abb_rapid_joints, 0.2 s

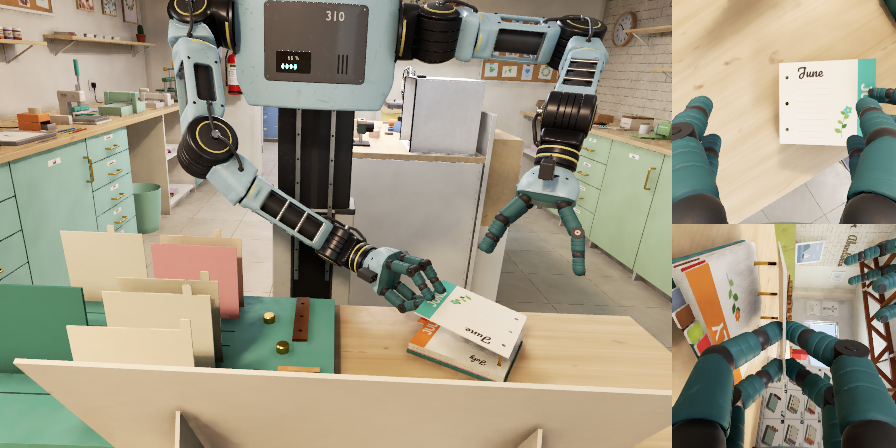R joints 39 -5 -118 64 -64 -54 126, 369 220 76, 67 73 -11, 5 10 99, 0, tips 19 -6 130, 19 6 130, -19 5 131, -19 -6 130. L joints 69 92 -93 119 -100 44 -95, 426 348 180, 36 -23 -91, -54 -84 0, 112, tips 18 66 131, 19 -66 131, -19 -66 131, -19 66 131. Torso joints 834. Base. Camera 1062 40 441, -94 2 -33, 0 100 4
T_ROB_R: MoveAbsJ [39.0,-5.3,-118.5,64.2,-64.4,-53.7,125.9], vmax, fine, tool0;
T_ROB_R: g_MoveTo 0.0;
T_ROB_R: Set_thumb [18.8,-5.7,129.5];
T_ROB_R: Set_index [18.6,5.6,130.1];
T_ROB_R: Set_middle [-18.6,5.1,130.6];
T_ROB_R: Set_ring [-18.6,-6.1,129.9];
T_ROB_L: MoveAbsJ [69.1,92.1,-92.8,119.4,-99.5,44.1,-94.6], vmax, fine, tool0;
T_ROB_L: g_MoveTo 111.7;
T_ROB_L: Set_thumb [18.4,66.3,131.4];
T_ROB_L: Set_index [18.6,-65.7,131.1];
T_ROB_L: Set_middle [-18.6,-65.9,131.0];
T_ROB_L: Set_ring [-18.6,66.3,130.9];
Set_torso [834.0];
Set_base [0.0,0.0,0.0];

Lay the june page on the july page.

T_ROB_R: MoveAbsJ [38.5,-5.9,-118.8,62.4,-65.2,-53.5,127.1], vmax, fine, tool0;
T_ROB_R: Set_thumb [18.8,14.1,117.8];
T_ROB_R: Set_index [18.6,-24.6,107.7];
T_ROB_R: Set_middle [-18.6,-27.0,107.0];
T_ROB_R: Set_ring [-18.6,24.6,108.0];
T_ROB_L: Set_thumb [18.4,65.9,131.6];
T_ROB_L: Set_index [18.6,-66.1,131.0];
T_ROB_L: Set_middle [-18.6,-65.8,130.6];
T_ROB_L: Set_ring [-18.6,65.9,130.8];
Set_base [0.1,-0.2,0.0];
